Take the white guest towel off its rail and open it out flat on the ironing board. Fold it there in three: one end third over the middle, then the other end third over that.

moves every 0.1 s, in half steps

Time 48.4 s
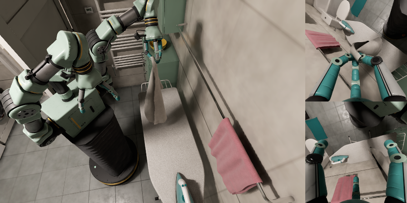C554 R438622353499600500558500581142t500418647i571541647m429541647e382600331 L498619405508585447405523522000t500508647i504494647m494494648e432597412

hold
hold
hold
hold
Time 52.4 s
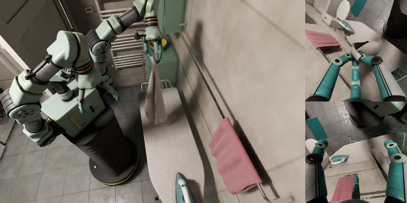C554 R438622353499600500558500581142t500418647i571541647m429541647e382600331 L498619405508585447405523522000t500508647i504494647m494494648e432597412

hold
hold
hold
hold
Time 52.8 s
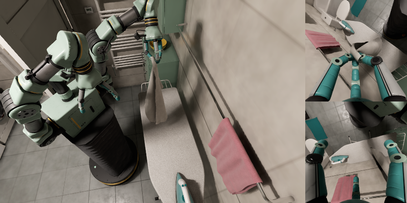C554 R438622353499600500558500581142t500418647i571541647m429541647e382600331 L498619405508585447405523522000t500508647i504493647m494494648e432597412

hold
hold
hold
hold
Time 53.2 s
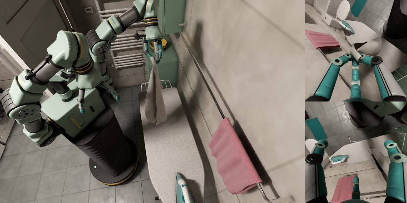C554 R438622353499600500558500581142t500418647i571541647m429541647e382600331 L498619405508585447405523522000t500508647i504493647m494494648e432597412

hold
hold
hold
hold
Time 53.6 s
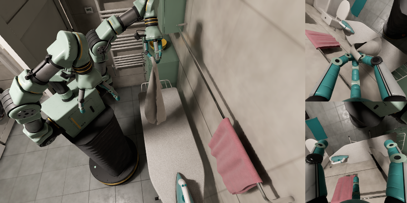C554 R438622353499600500558500581142t500418647i571541647m429541647e382600331 L498619405508585447405523522000t500508647i504494647m494494648e432597412

hold
hold
hold
hold
